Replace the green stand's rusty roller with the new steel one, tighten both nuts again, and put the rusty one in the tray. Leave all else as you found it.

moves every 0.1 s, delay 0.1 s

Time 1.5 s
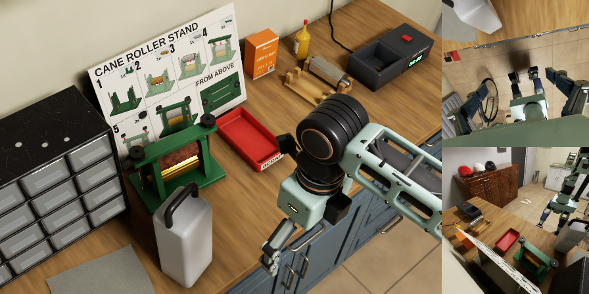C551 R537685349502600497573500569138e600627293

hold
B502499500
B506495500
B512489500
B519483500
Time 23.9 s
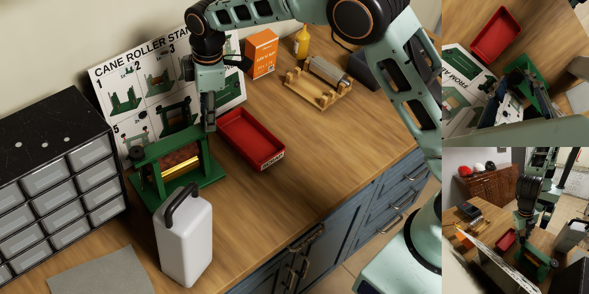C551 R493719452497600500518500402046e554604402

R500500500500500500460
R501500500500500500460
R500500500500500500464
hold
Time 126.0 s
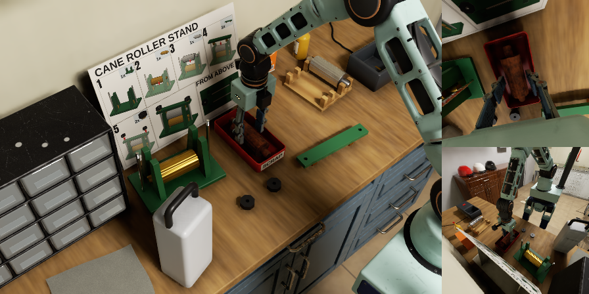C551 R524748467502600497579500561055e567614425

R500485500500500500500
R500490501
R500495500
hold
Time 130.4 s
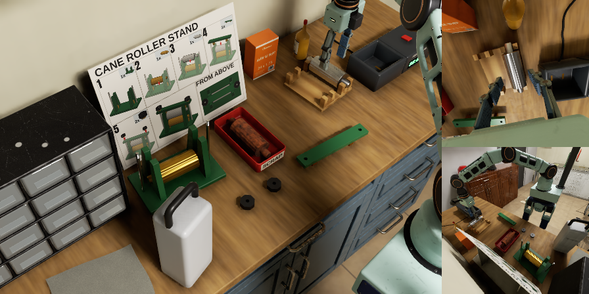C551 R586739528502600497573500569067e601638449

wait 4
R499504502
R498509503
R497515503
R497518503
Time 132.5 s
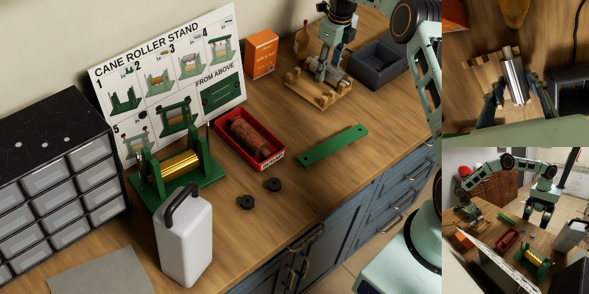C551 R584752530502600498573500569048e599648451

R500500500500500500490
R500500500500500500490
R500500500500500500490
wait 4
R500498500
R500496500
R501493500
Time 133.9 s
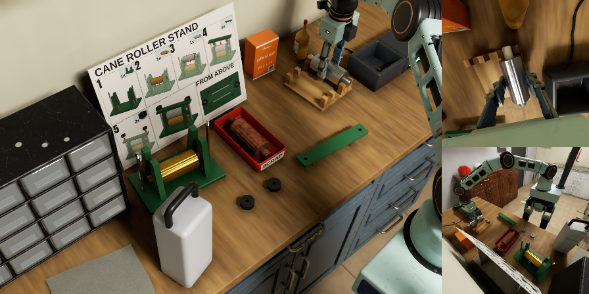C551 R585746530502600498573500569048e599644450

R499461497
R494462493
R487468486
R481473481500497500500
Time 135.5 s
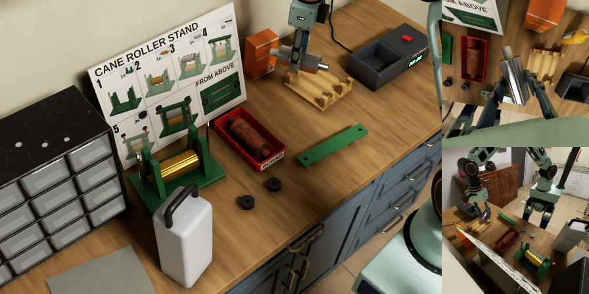C551 R552714498503600499533500594048e592607429

R476487475500489500500
R475489476500488500500
R473492477500488500500
R472495478500489500500
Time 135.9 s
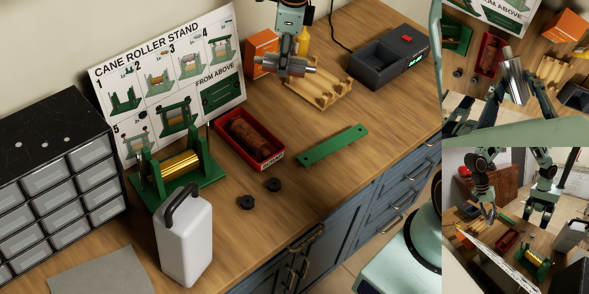C551 R542710489503600500518500598048e588603424

R471496478499489500500
R471496477499489500500
R471496478500489500500
R472497477500489500500
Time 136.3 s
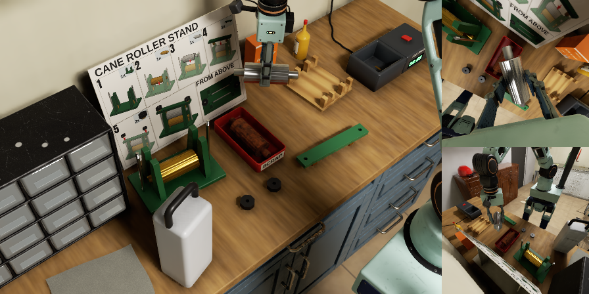C551 R529710480503600499502501600048e583602422

R472497477500489500500
R473498477500489501500
R472497477500488501500
R472497477500488500500
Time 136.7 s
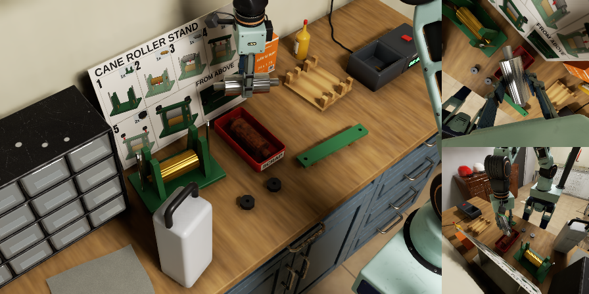C551 R516710469503600500482500598048e578603420

R471497478500489500500
R472498479500489500500
R472498478500489501500
R472497477500489501500
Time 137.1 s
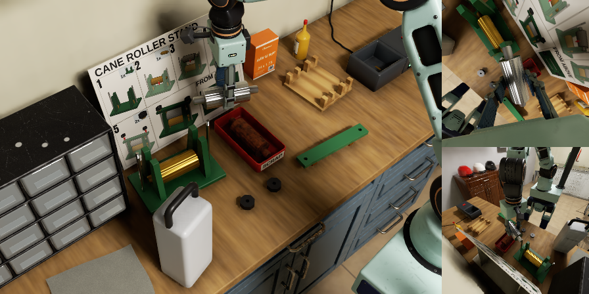C551 R503710460503600501466501594048e571604419

R472497477500489500500
R472497477500488500500
R471497478500489501500e485508498
R472496478500492501500e484509498
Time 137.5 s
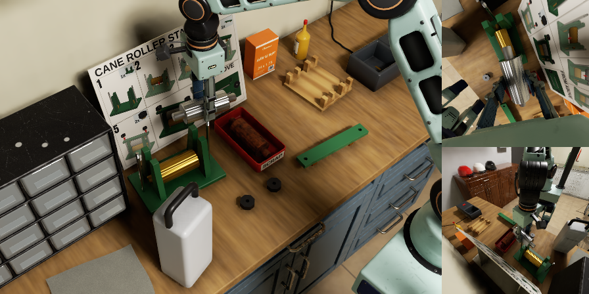C551 R492710452503600501452501588048e564608417

R473498478500495500500
R473503479
R477510482
R486516489
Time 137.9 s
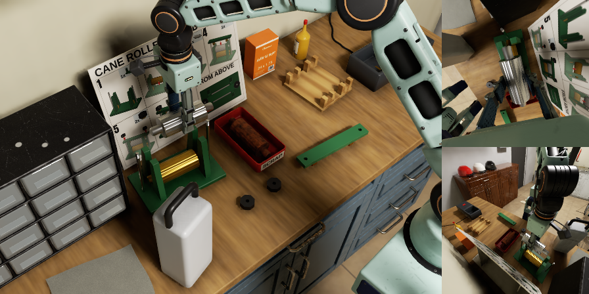C551 R479713442503600501446501584048e556613415

R495518495
R500516499
R501510500
R501503500
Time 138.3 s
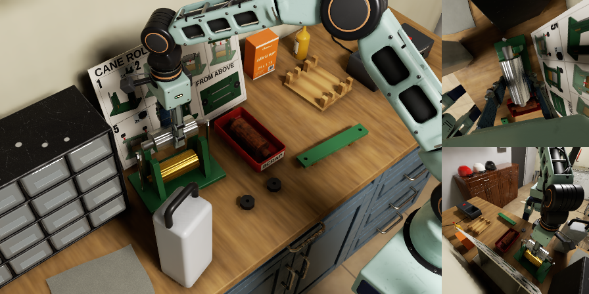C551 R477720441503600501446501584048e554616416

R501499500
hold
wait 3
R501496499
hold
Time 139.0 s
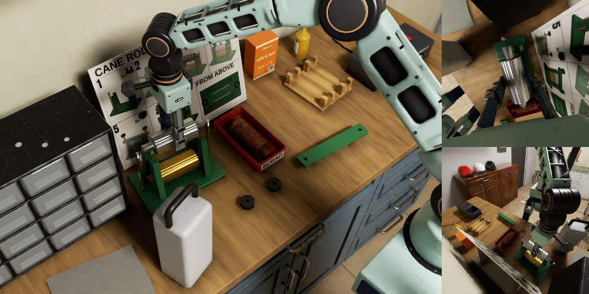C551 R477721441503600501446501584048e553616416

hold
hold
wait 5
R501498500500499500500
R501499499
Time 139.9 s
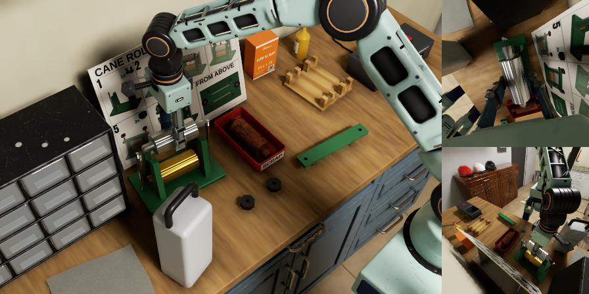C551 R477721441503600501446501584048e554616416

R501500499
R500501499
R500502500
R500502500
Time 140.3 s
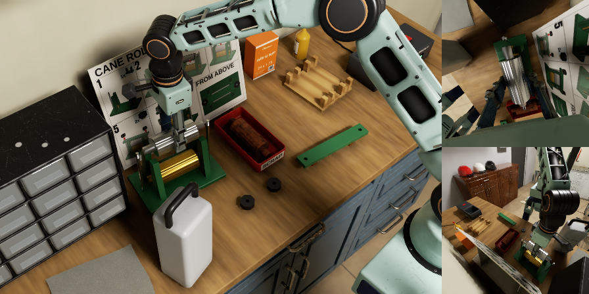C551 R477723441503600501446501584048e553616417

hold
hold
hold
R501499500
R501501500
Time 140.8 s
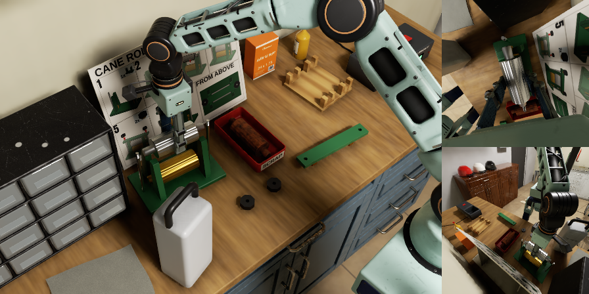C551 R477724441503600501446501584048e553617417

R501502500
R500503499
R500505499
R500507499
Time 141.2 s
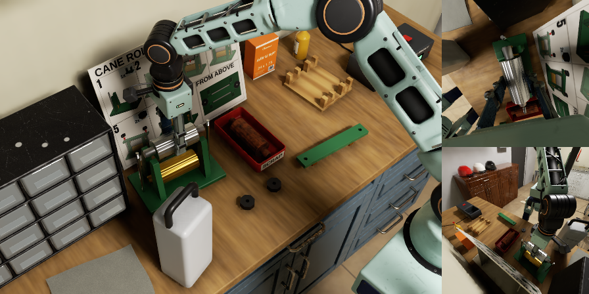C551 R477727440503600501446501584048e552618417

R500507500
R501507500
R501506500
R501505500
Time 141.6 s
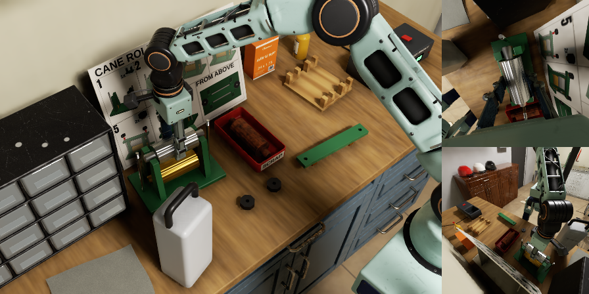C551 R477731441503600501445501584048e551620418

R500503499
R500501499
hold
hold
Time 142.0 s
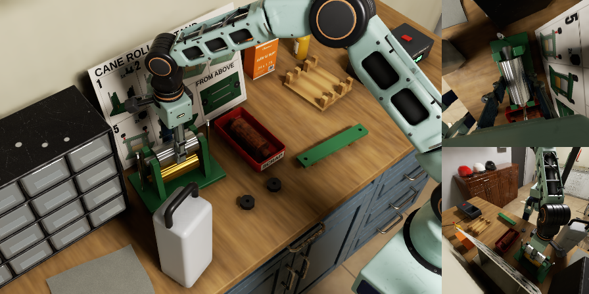C551 R477733441503600501445501584048e551621418

hold
R501498500
R501500500
R501502500
R501504500
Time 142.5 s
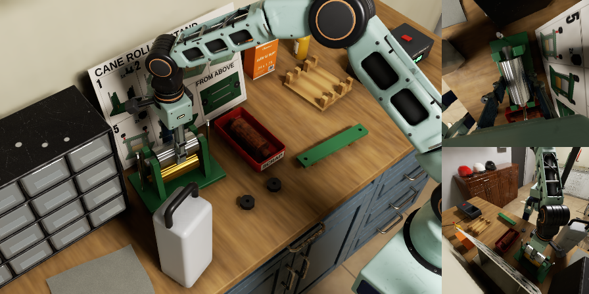C551 R477735441503600501446501584048e551621418

R501505499
R501504499
R500502499
R500501499
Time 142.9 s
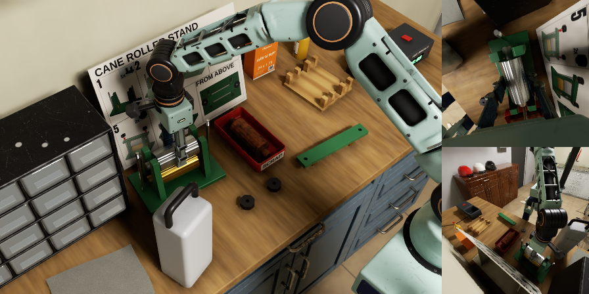C551 R477737441503600501445501584048e550623419

hold
hold
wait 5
R501500500500500500514
R501500500500500500511
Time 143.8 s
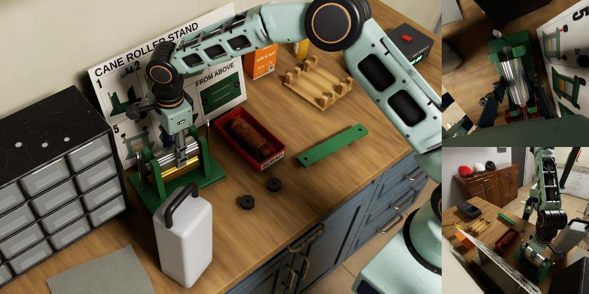C551 R477738441503600501445501584048e550623419

R501500500
hold
hold
hold
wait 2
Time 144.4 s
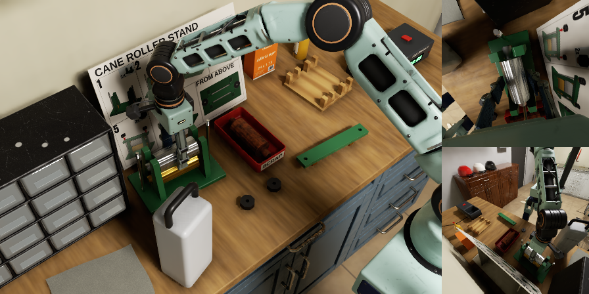C551 R478738441503600501445501584059e550623419

R500501500
hold
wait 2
R500494500
R500487500
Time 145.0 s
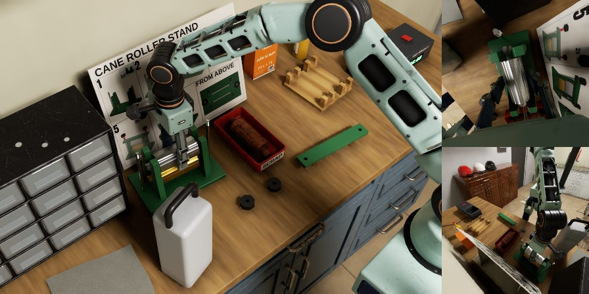C551 R478738441503600501445501584059e550623419

R501479499
R501474499
R501467500
R501461502
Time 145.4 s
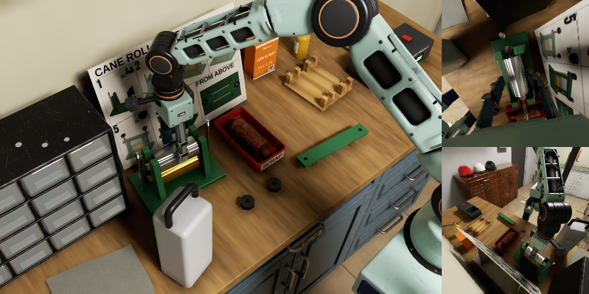C551 R478728440503600501446500584059e553617417

R506460503
R513464503
R526477506e525480501
R537490509
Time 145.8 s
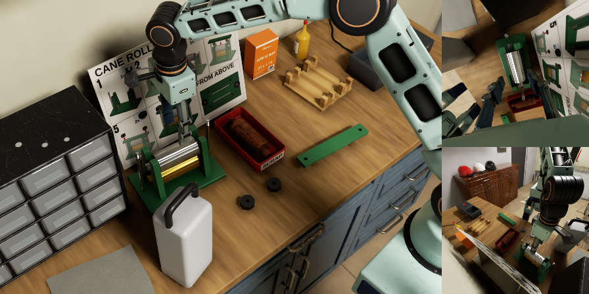C551 R484711442503600502445500584059e560608415

R542498511
R542499510
R542500510
R542501510
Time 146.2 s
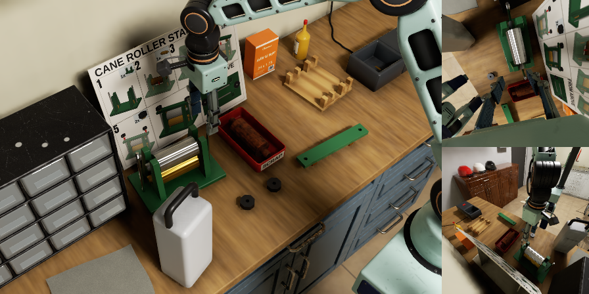C551 R500711446502600502445500584059e574600415

R541503510
R541505510
R540509509
R540512508
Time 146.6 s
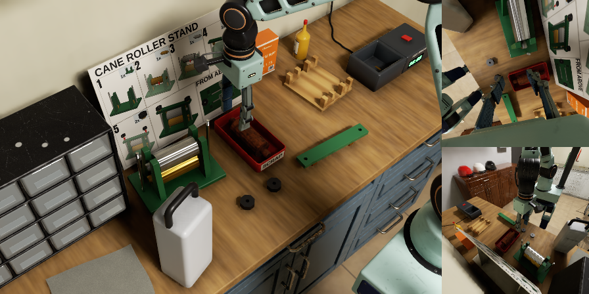C551 R518712450502600501445500584059e584595413

R540513508
R540514508
R539515508
R539515508
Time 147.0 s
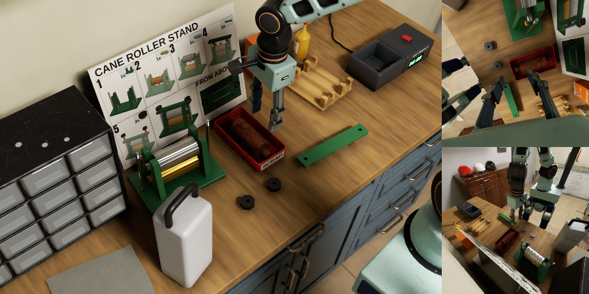C551 R535718454503600501445500584059e592593413

R539514508
R541514509
R540514509
R541514509
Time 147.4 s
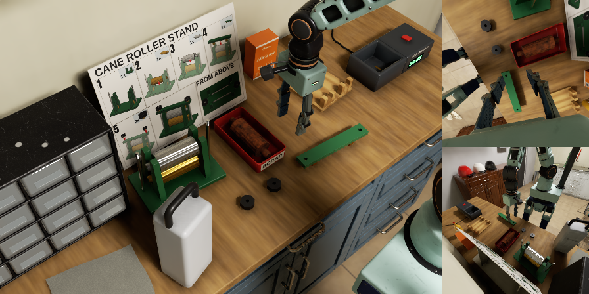C551 R553725457503600501445500584059e599592414

R540514509
R540515510
R539516509
R537519507
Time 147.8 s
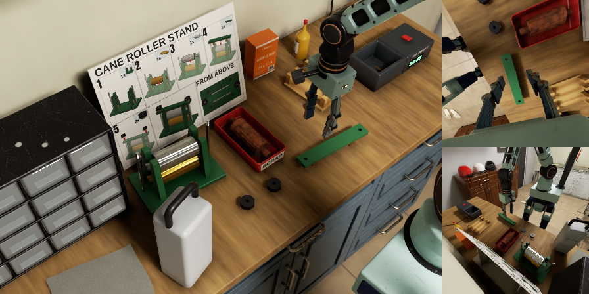C551 R570731461503600501445501584059e606594416

R528527505
R516534503
R506534500
R501530499e494516518
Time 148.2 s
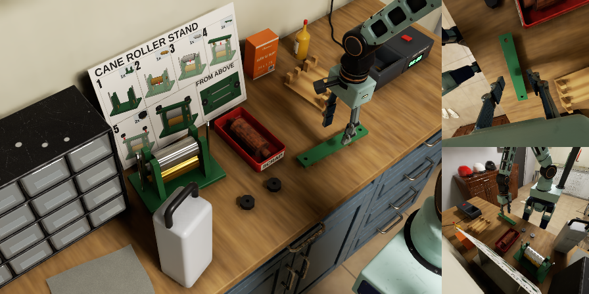C551 R580745463503600501445501584059e608600424

R500522499
R500515500
R499510501
R499507501
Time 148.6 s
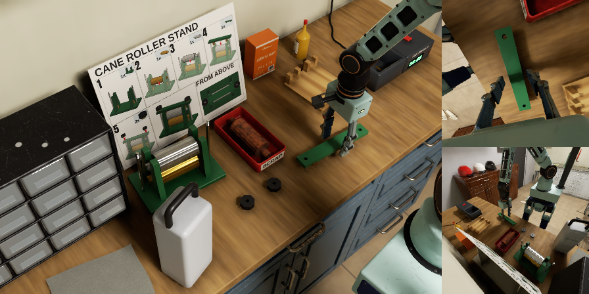C551 R580752463503600501446501584059e606605429

hold
hold
R500500499
hold
